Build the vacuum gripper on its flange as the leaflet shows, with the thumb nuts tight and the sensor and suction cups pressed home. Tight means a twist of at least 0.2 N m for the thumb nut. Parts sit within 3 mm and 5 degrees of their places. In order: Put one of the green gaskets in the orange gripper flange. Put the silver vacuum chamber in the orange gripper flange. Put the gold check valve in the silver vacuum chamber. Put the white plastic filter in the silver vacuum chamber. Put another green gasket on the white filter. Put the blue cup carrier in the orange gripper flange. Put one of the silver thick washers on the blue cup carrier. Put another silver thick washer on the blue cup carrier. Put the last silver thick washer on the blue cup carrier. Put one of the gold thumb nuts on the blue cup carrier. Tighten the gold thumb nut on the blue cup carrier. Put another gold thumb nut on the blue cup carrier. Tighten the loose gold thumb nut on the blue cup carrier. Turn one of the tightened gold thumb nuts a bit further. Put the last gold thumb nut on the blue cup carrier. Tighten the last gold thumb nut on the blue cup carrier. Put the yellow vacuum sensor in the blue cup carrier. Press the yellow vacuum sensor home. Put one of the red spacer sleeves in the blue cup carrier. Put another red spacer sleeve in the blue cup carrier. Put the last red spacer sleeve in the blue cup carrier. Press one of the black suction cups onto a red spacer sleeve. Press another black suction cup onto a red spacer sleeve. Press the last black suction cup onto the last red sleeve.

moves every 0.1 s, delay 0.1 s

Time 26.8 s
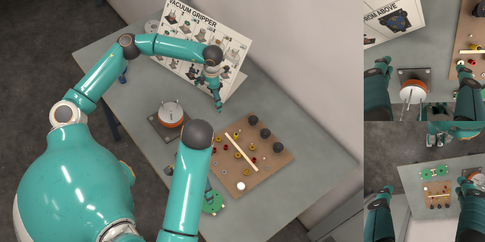C560 R506726343500600500450500587126t500425646i512574647m488574647e489696276 L523790454500600500550500413126t500575645i512426647m488426647e450737470

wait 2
R501500498
R504499495501501500500
R506499492503502500500
R508499489504503499500e498505487
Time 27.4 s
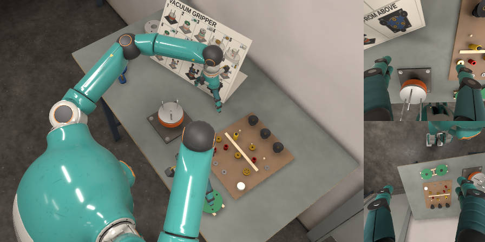C560 R507726342500600501451499587126t500425646i512574647m488574647e489696275 L523790454500600500550500413126t500575645i512426647m488426647e450737470

R510499486504504499500
R511499484505504500500e498508482
R513500482506504500500
R515501480507504500500e500513477
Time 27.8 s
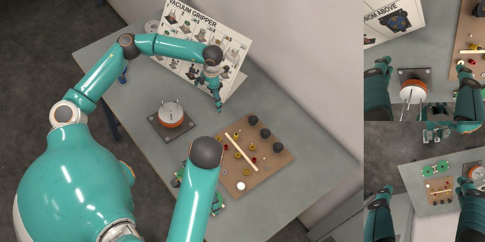C560 R512726336501600509456493589126t500425646i512574647m488574647e489699268 L523790454500600500550500413126t500575645i512426647m488426647e450737470

R516504479507504501500
R516506479508504501500e503519476
R517509480508503502500e504522477
R518512481508502503500e508525478
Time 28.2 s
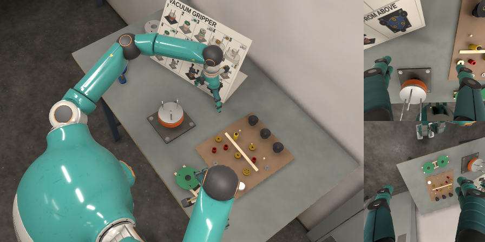C560 R518727328501598519461483590126t500425646i512574647m488574647e490706258 L523790454500600500550500413126t500575645i512426647m488426647e450737470

R518516484508501503500e512527480
R517518489508500503500e514529483
R516521495508498504500e517530487
R515524500508496505500e520531491
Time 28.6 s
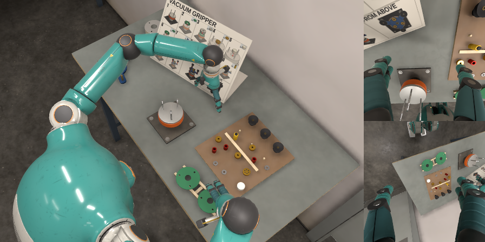C560 R526735321496594533463468587126t500425646i512574647m488574647e495718249 L523790454500600500550500413126t500575645i512426647m488426647e450737470

R513525507507494505500
R510526514505493504500e526529502
R507526520504491504500e529528508
R503525526504489504500
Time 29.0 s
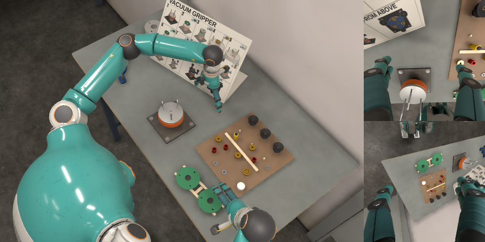C560 R531745325486590541458457580126t500425646i512574647m488574647e505732247 L523789454500600500550500413126t500575645i512426647m488426647e450737470

R499524533503487503500e532522520
R496525537501485501500e531516525
R492525541500483498500e530511530
R489529543499481496500e528508534
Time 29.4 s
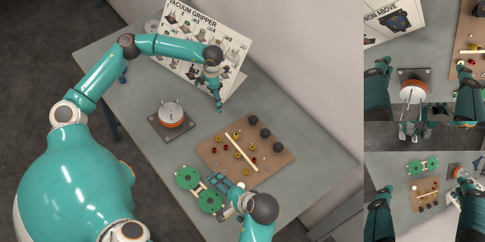C560 R530756340475588539444454568126t500425646i512574647m488574647e518741255 L523789454500600500550500413126t500575645i512426647m488426647e450737469

R487534544498478493500e526506537
R484536543498476491500e524503539
R481535541498475490500e520499540
R478534536498476489500e516495539 Le500500500
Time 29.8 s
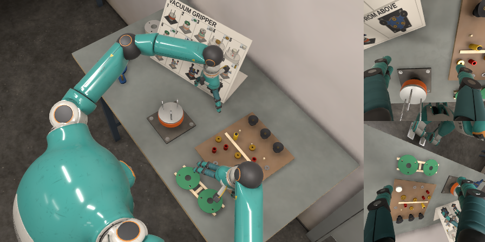C560 R524770358473592527419463546126t500425646i512574647m488574647e530744271 L523789454500600500550500413126t500575645i512426647m488426647e450737470

R477535531497476489500e513495539
R477530526497476490500e510494538
R478523523498477490500e506489535
R479526517497479490500e504490533
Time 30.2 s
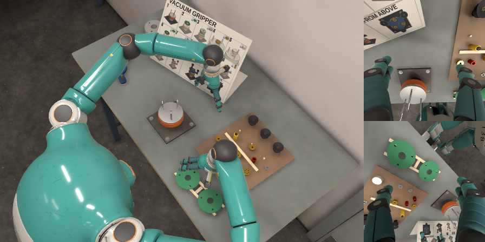C560 R514784371481597514403479514126t500425646i512574647m488574647e536742288 L523789454500600500550500413126t500575645i512426647m488426647e450737469

R482524513497480490500e502490530
R484521511497481491500e500490527
R486517508498484493500e499489524 Le500502501
R488515505498486494500e498490520
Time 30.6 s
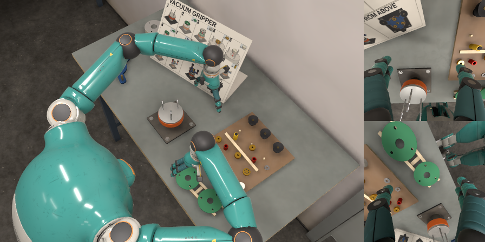C560 R507793377492600505401493486126t500425646i512574647m488574647e537738302 L523788454500600500550500413126t500575645i512426647m488426647e450736469

R491517502497488495500e499497518
R495504504499490495500 Le499496500
R495508501499493497500e498494510
R497507499499496498500
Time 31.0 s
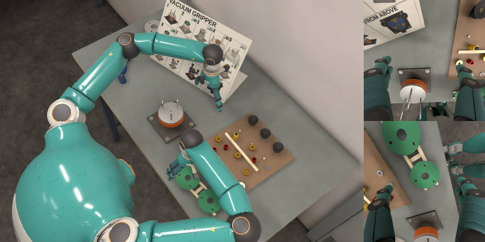C560 R503800378498600500405498470126t500425646i512574647m488574647e537735310 L523790454500600500550500413126t500575645i512426647m488426647e450735469

R499497502500498498500
R498503499
hold
hold
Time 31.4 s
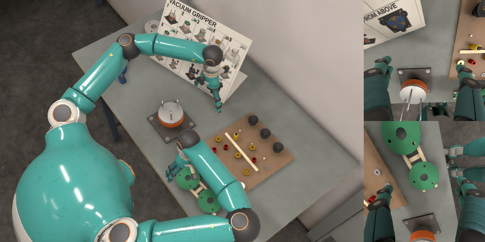C560 R502800378500600500406500467126t500425646i512574647m488574647e536733312 L523790454500600500550500413126t500575645i512426647m488426647e450736469

hold
R500501500t500508500i500492500m500492500 L494493503500496500500
R500503500t500512500i500488500m500488500 L489486506500491500500
R500503500t500511500i500489500m500489500 L483479508500487500500
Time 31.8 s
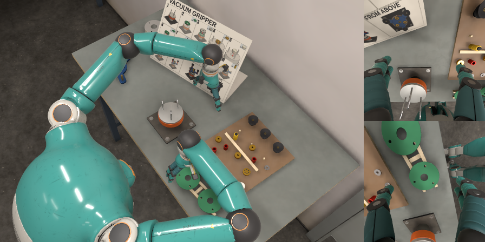C560 R503800378500600500405500467123t500429646i512569647m488569647e536733312 L522788455500600500554500416126t500575645i512426647m488426647e449736470

R500504500t500505502i500497501m500497501 L479476510500484500500
R500504500t500498500i500499500m500499500 L475476512500483500500
R500504500t500499499i500499499m500499499 L472479513500483500500
R500504500t500501498i500498499m500498499 L475485511500484500500
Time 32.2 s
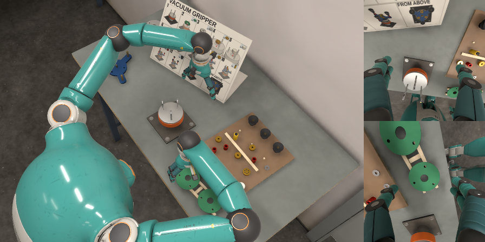C560 R503802378500600500405500467110t500436647i512563648m488563648e537734312 L514779458500600500569500428126t500575645i512426647m488426647e441731474

R500504500t500504500i500498500m500498500 L479493508500484501500
R500504500t500517502i500488502m500488502 L482497507500483501500
R500504500t500501500i500501500m500501500 L482499508500483501500
R500504501i500502499m500502499 L481501508499484500500
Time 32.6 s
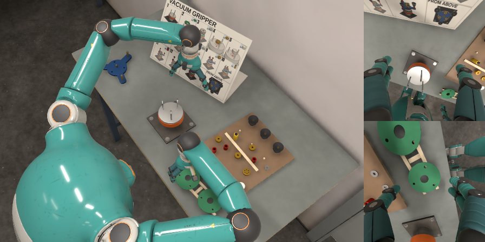C560 R503804378500600500405500467094t500444647i512556648m488556648e537735312 L503775463500600501587500450126t500575645i512426647m488426647e432729478

R500504501 L478502508499483500500
R500504500i500503499m500503499 L477502509500483500500
R500504500 L478502509500484500500
R500504500 L478502509500484501500e478497504
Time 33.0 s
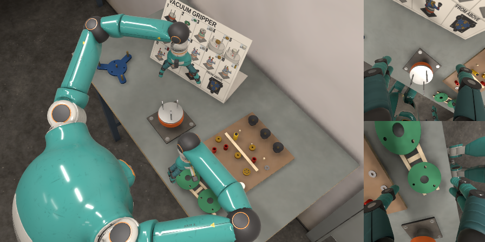C560 R503805378500600500405500467105t500438646i512560646m488560646e537736313 L494776467501600500596500474126t500575645i512426647m488426647e422729481

R500504500 L478502509500483501500
R500503500 L479502509500483500500
R501503500 L478501509500483500500
R500505500 L477502510500484500500
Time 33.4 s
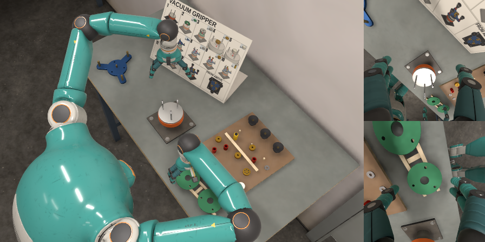C560 R503807378500600500405500467106t500438646i512561646m488561646e537737313 L484776471500600500600500499126t500575645i512426647m488426647e412728483

R500504500 L477502510500484500500
R500504501 L478502509500483500500
R500504501 L478502509500483501500
R500504500 L478503509499484501500
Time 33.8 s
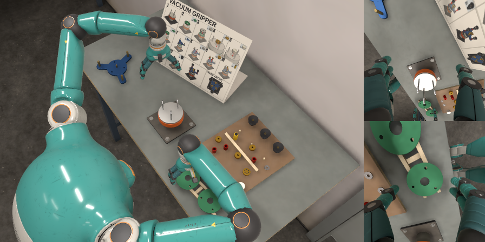C560 R503809379500600500405500467106t500438646i512561646m488561646e538738313 L474777475501600500597499524126t500575645i512426647m488426647e402729485

R500504500 L478502509499484500500
R500504500 L478502509500483500500
R500503500 L478502510500483500500
R500503500 L480502509500485500500
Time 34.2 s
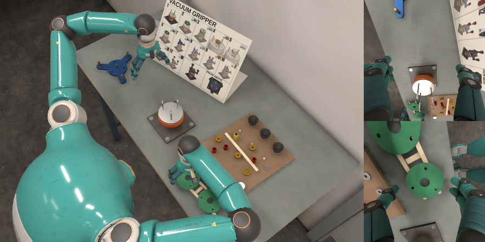C560 R503811379500600500406500467106t500438646i512561646m488561646e538739314 L465778479500600500588500547126t500575645i512426647m488426647e392731485

R500503500 L482502507500486501500
R500503500 L485502505500489501500
L490501504500493500500
R500501500 L495500503
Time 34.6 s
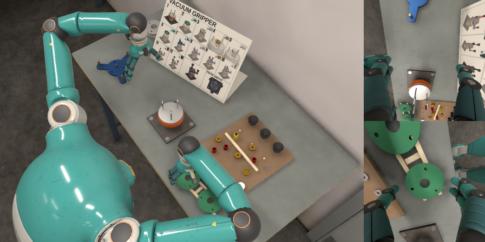C560 R503812379500600500405500467106t500438646i512561646m488561646e538740314 L457779482500600500578500563126t500575645i512426647m488426647e384732484

L498500501500499500500
L500500500
hold
hold
R500504500
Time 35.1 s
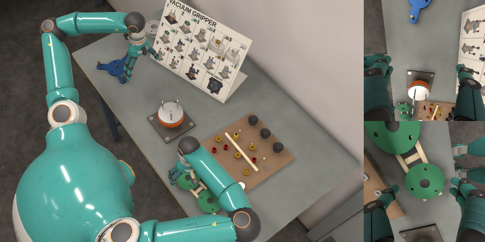C560 R503812379500600500405500467106t500438646i512561646m488561646e538740314 L457779482500600500577500564126t500575645i512426647m488426647e383732484

R500508499
R500510498501500500500
R499510498
R500506499
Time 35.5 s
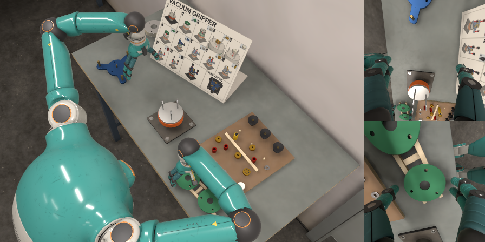C560 R503815378500600500406500467106t500438646i512561646m488561646e538742314 L457779482500600500577500564126t500575645i512426647m488426647e383732484

R500502500
hold
hold
Rt500507500i500494500m500494500
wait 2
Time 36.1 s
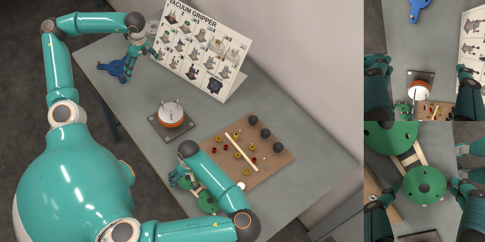C560 R503816378500600501405500467104t500439646i512560646m488560646e539743314 L457779482500600500577500564126t500575645i512426647m488426647e383732484

Rt500502500i500494500m500494500
Ri500494500m500494500
Rt500501500i500494500m500494500
Rt500502500i500494500m500494500
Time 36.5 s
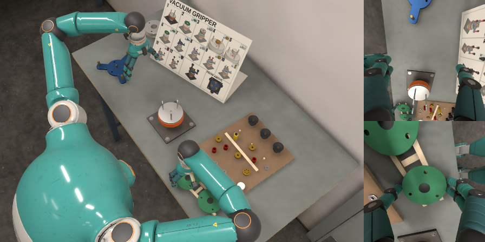C560 R503816378500600501405500467090t500445646i512552646m488552646e539743314 L457779482500600500577500564126t500575645i512426647m488426647e383732484

Rt500501500i500494500m500494500
Rt500500499i500499500m500499500
Rt500509500i500495500m500495500
Rt500518500i500490500m500489500
Rt500524500i500484500m500484500
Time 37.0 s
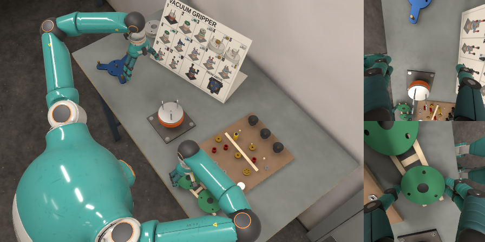C560 R503816378500600501405500467087t500444645i512548646m488549646e539743314 L457779482500600500577500564126t500575645i512426647m488426647e383732484

Rt500522500m500483500
R500494500t500524499i500481499m500481499e498493500
R500484500
R499473502t500523498i500481498m500481498
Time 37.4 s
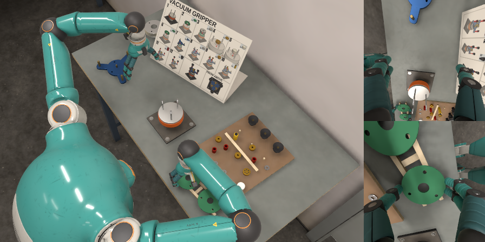C560 R503816378500600501406500467084t500447645i512548647m488548647e538742314 L457779482500600500577500564126t500575645i512426647m488426647e383732484

R498466505499500500500t500518496i500482497m500482497
R497462513499501500500t500516496i500483497m500483497
R495467523499502500500t500502502i500498502m500498502
R494471530500503500500t500499503i500500503m500500503
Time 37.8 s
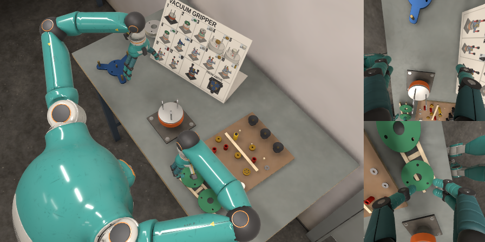C560 R502802381500600500405500468026t500478642i512521644m488522644e536734315 L457779482500600500577500564126t500575645i512426647m488426647e383731484

R493474533500503500500t500498504i500500503m500501503
R492477534500503500500t500502501m500497501
R492477535500503500500t500504500i500495500m500495500e486486532
R492477536500504500500t500505500i500495500m500495500 Le500500500
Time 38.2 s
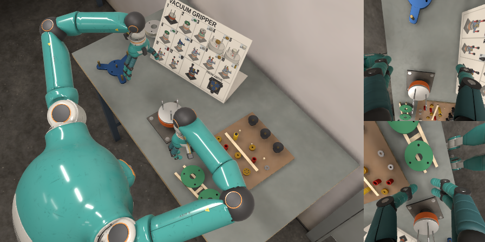C560 R499790394500600500404500472025t500478646i512520647m488521647e532729327 L457779482500600500577500564126t500575645i512426647m488426647e383732484

R492477536501504500500t500505500i500495500m500495500
R492483535500503500500t500505500i500495500m500495500
R491481537501502499500t500505500i500495500m500495500
R489488538500502500500t500505500i500495500m500495500
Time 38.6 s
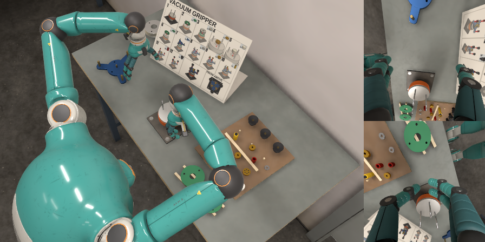C560 R496780410500600500403500477014t500483645i512514647m488515647e526725341 L457779482500600500577500564126t500575645i512426647m488426647e383732484

R487493539t500505500i500495500m500495500
R486498540t500505500i500494500m500495500
R486500540t500505500i500494500m500495500
R486503537t500505500m500495500
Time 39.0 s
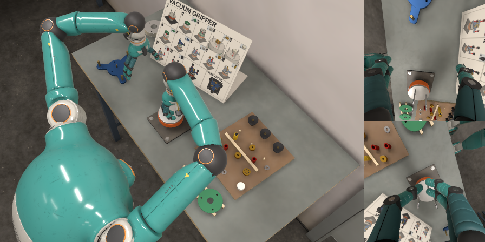C560 R491777427499600499402499479003t500489645i512509647m488510647e515725357 L457779482500600500577500564126t500575645i512426647m488426647e383732484

R488507533t500504499i500496499m500497499
R492511524t500511495i500491496m500491496
R496514512t500517491i500486493m500486493
R500512503t500517491i500485493m500486494
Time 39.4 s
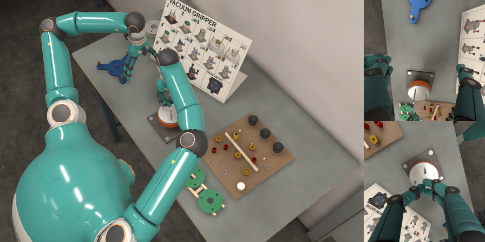C560 R486780441500600499402500479000t500495645i512504646m488505646e504728369 L457779482500600500577500564126t500575645i512426647m488426647e383732484

R500506500i500487493m500488494
hold
R500500500
Ri500488494
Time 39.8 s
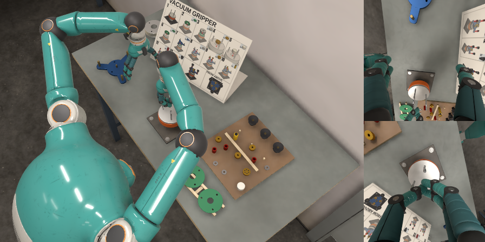C560 R485783442500600500402500479000t500497644i512502645m488502645e504730369 L457779482500600500577500564126t500575645i512426647m488426647e383732484

R501495499t500508495i500494497m500495497
R500485498t500480505i500522505m500522505
R502481489501498500500t500449506i500550505m500546506
R507487474501495500500t500438502i500556502m500553503
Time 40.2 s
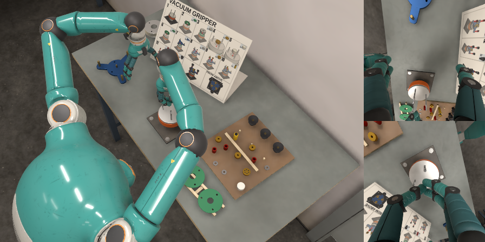C560 R485779441500600500402500478003t500490646i512510648m488510647e504728369 L457779482500600500577500564126t500575645i512426647m488426647e383732484

R512495463500493500500i500543498m500541499
R513501459499493500500t500475495i500527495m500529495e529493466
R512504459499492500500t500490497 Le501500500
R511505460499492500500
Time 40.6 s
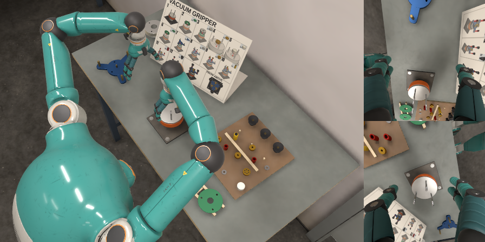C560 R490778425500600501405500469110t500434646i512562648m488561648e515724357 L457779482500600500577500564126t500575645i512426647m488426647e383732484

R511504461500492500500
R513511461499493501500
R514512463499493501500
R513517464499492500500
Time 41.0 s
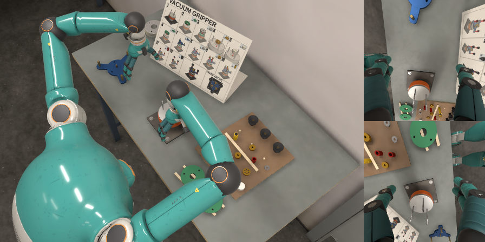C560 R495780408500600501409500458118t500432645i512567647m488567647e525724341 L457779482500600500577500564126t500575645i512426647m488426647e383732484

R512520466500493500500
R513522467500493500500
R513524467499493500500
R513525468499493500500
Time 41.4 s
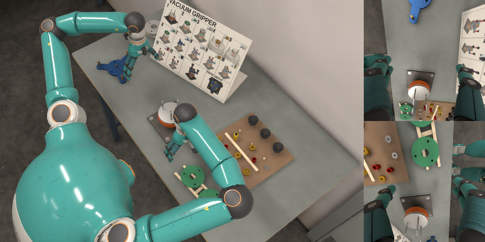C560 R501789393500600501415501448118t500431645i512567647m488567647e532729327 L457779482500600500577500564126t500575645i512426647m488426647e383732484

R512527470499493500500
R510530473500494500500
R507532480500496500500
R504533489
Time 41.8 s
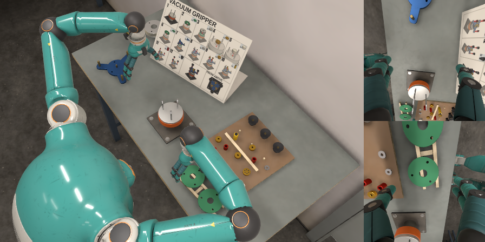C560 R505802381500600501420501440118t500431645i512567647m488567647e537736314 L457779482500600500577500564126t500575645i512426647m488426647e383732484

R501530496
R500524499
R500515500
hold
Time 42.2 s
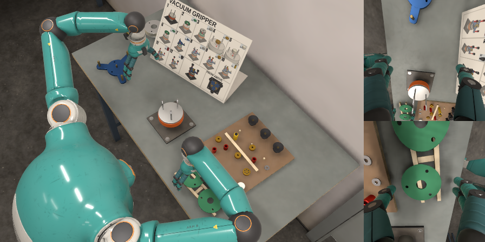C560 R506813379500600500420500440118t500431645i512567647m488567647e539743312 L457779482500600500577500564126t500575645i512426647m488426647e383732484

hold
hold
R500503500
R501506499
R501508499
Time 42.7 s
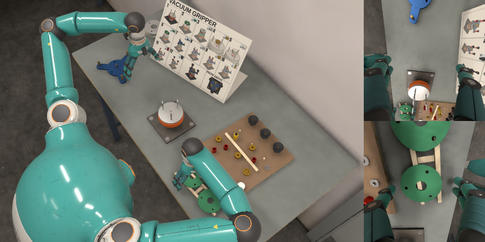C560 R506814379500600500420500440118t500431645i512567647m488567647e539744313 L457779482500600500577500564126t500575645i512426647m488426647e383732484

R501507499
R500505500
hold
hold
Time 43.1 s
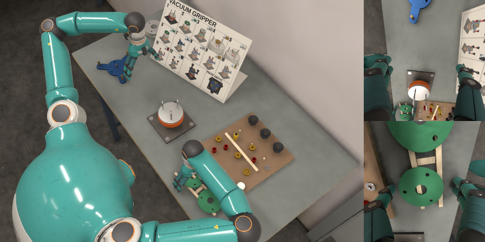C560 R506817379500600500420500440118t500431645i512567647m488567647e539746312 L457779482500600500577500564126t500575645i512426647m488426647e383732484

hold
Rt500511500i500492500m500492500
Rt500514500i500489500m500488500
Ri500489500m500489500
Rt500507500i500490500m500489500
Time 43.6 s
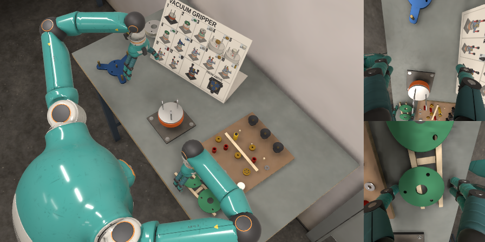C560 R506817379500600500420500440104t500440646i512560647m488561647e539746313 L457779482500600500577500564126t500575645i512426647m488426647e383732484

Rt500504500i500496500m500495500
Rt500504500i500496500m500495500
Rt500495500m500498500
Rt500498501i500496500m500495500
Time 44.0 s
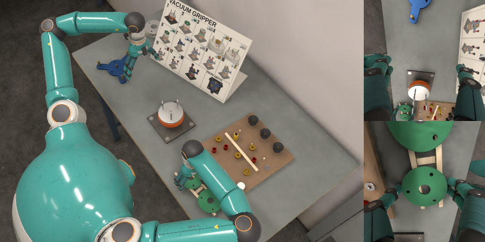C560 R506817379500600500420500440089t500446645i512553647m488552647e539746313 L457779482500600500577500564126t500575645i512426647m488426647e383732484

Rt500503501i500494500m500493500
Rt500510500i500491500m500492500
Rt500510500i500491500m500491500
Rt500509500m500490500
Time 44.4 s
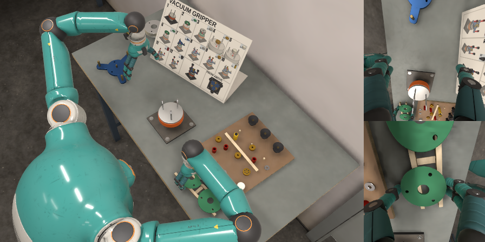C560 R506817379500600500420500440085t500446646i512547647m488549647e539746313 L457779482500600500577500564126t500575645i512426647m488426647e383732484

Rt500507500i500494500m500492500
Rt500505500i500496500m500494500
Rt500504500i500497500m500495500
R500497500t500503500i500499500m500496500
R500492500t500502500m500497500
R500489500
